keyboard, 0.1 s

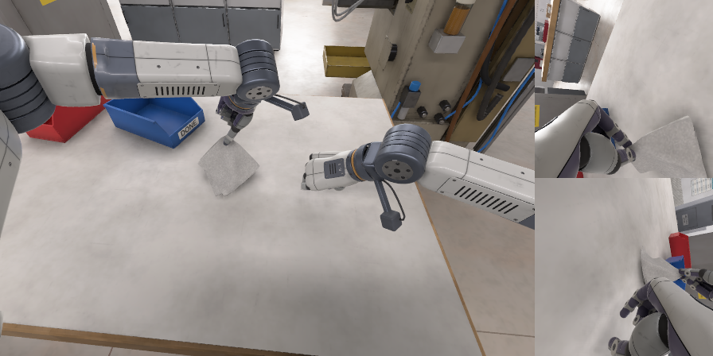R 119 454 393, 7 85 52, -100 7 1, 17, tips 15 24 125, 15 69 125, 6 44 74, -10 40 66, -21 39 59. L -89 385 483, -47 87 -10, -9 -16 -98, 0, tips 15 -38 126, 16 -53 126, 6 -45 63, -10 -43 56, -22 -42 51. Base. Camera 488, 0 73 68, 100 0 0

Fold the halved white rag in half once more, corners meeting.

R> x1 L> d1 f9 w9
